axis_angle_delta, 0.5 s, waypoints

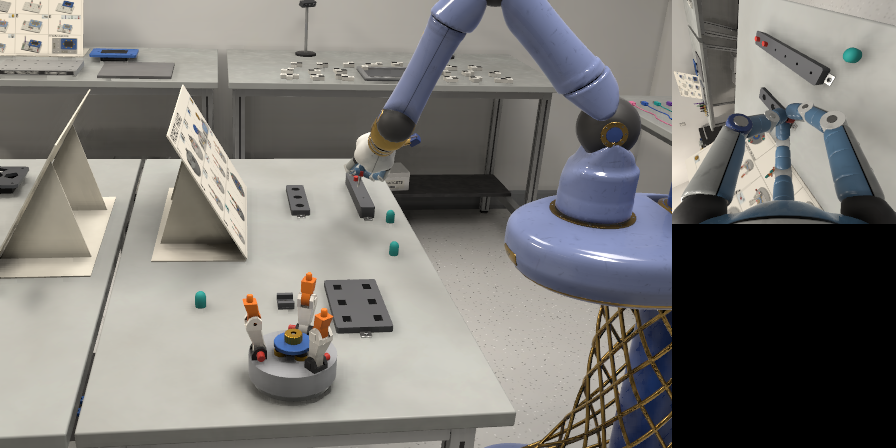R 446 -330 955, 9 -76 -64, 22 64 -73, 3, tips 0 -4 144, 11 5 146, -11 5 146. Base. Camera 761 1308 1526, -14 -91 -39, -99 14 4

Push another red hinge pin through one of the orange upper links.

position: 3.2 20.2 0.9; rotation: 0.81 -0.50 -0.30 31.2; gripper: 0.0; thumb: 0.0 0.4 -0.2; index: -1.1 -0.3 -0.6; middle: 1.1 -0.3 -0.6
